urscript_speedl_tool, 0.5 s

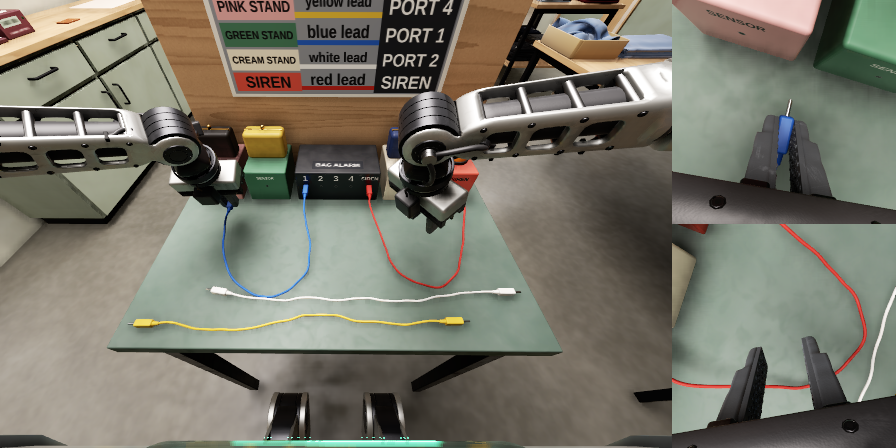R 160 341 293, 28 94 19, 56 0 -83, 31. L -233 381 381, -2 94 34, 100 0 6, 11. Base. Head 0 50. Camera 446, 0 77 64, 100 0 0

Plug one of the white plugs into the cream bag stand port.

speedl(in_tool([0.060, 0.141, 0.045, -0.17, 0.00, 0.47]), a=5) # right
rq_move(188) # right
speedl(in_tool([-0.001, 0.055, 0.006, -0.02, 0.00, 0.05]), a=5) # left
rq_move(255) # left
set_base([0.000, 0.000, 0.000])
set_head([0.00, 0.00])
